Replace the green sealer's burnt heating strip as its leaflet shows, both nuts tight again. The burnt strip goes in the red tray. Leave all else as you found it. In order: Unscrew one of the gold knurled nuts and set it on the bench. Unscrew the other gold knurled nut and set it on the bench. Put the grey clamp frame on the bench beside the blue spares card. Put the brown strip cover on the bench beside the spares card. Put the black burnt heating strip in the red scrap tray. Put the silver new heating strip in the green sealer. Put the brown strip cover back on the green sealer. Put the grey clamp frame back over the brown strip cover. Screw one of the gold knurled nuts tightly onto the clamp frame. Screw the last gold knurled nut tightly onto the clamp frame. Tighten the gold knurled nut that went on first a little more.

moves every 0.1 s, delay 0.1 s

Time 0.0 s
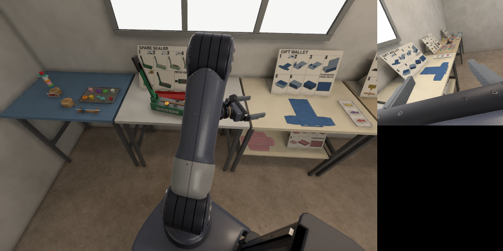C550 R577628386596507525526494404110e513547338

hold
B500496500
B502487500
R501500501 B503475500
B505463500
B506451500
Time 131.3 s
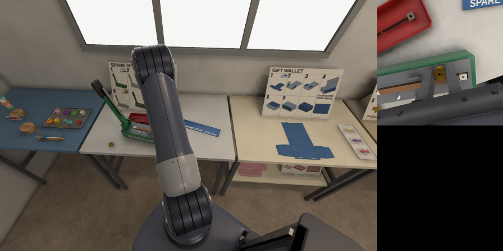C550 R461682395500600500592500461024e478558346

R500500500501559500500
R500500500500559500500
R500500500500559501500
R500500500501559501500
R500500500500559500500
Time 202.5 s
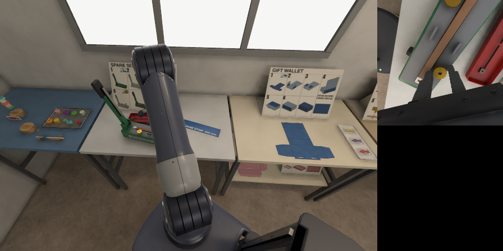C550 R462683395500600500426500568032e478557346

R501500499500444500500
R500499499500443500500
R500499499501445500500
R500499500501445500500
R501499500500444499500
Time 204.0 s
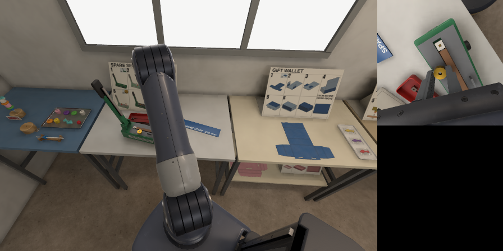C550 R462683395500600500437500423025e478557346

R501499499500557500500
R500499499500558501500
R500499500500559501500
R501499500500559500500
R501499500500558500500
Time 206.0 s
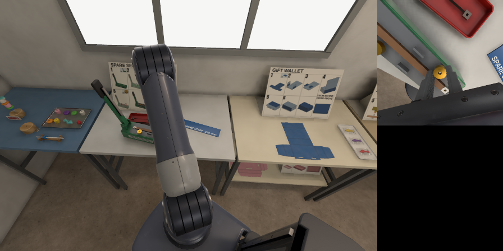C550 R462683395500600500577500564026e478557346

R501500499500512500515
R501500499500502500507
hold
R500499500
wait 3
R500490499
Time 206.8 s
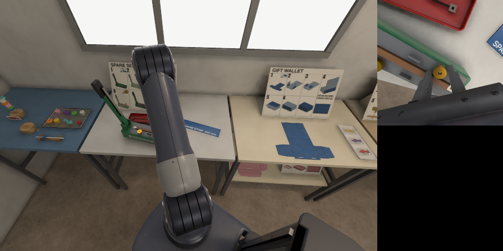C550 R462683395500600500583500555032e478557346

R501479500502500501500
R504467503509501502500
R507460506516502504540
R509458508521503506540
R510460509523503507540
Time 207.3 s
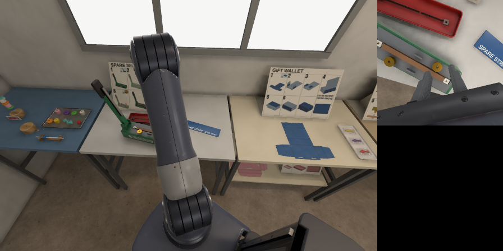C550 R464665398494598521585494552045e484544333

R510461509523502507540
R509463508520502506540
R505471505512502503540
R502480502505501501538
R501489501502500501500
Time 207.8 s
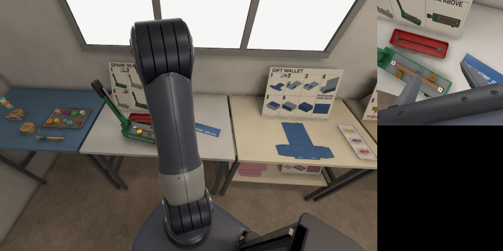C550 R467649401488587548588487546090e489535319

hold
hold
hold
hold
hold
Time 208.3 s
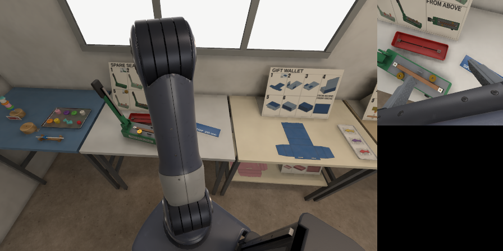C550 R468648401487586549588487546110e490535318

hold
hold
hold
hold
hold
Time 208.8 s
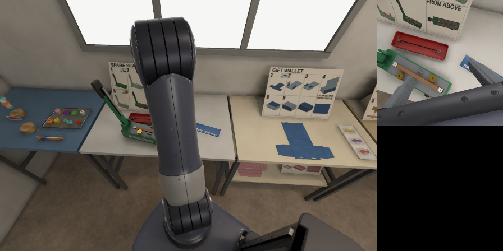C550 R468648401487586549588487546110e490535318

done
